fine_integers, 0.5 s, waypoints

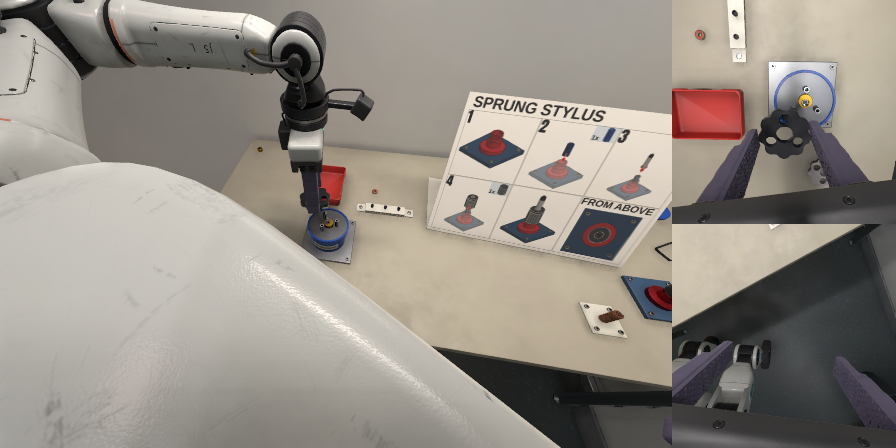R 319 -299 179, 0 0 -100, -7 -100 0, 128. L 361 305 121, 1 1 -100, -76 -65 -1, 64. Base. Head 40 54. Camera 126 47 488, 45 38 -81, 65 -76 0
31902,-29947,17926,-31388,1153,-5,12800,36112,30469,12096,-28432,13135,-18,6351,0,0,0,7011,9388

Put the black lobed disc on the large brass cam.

31895,-29948,17872,-31399,1130,-18,12800,35274,26173,10096,-28618,12919,41,5378,10,-10,-4,6999,9386
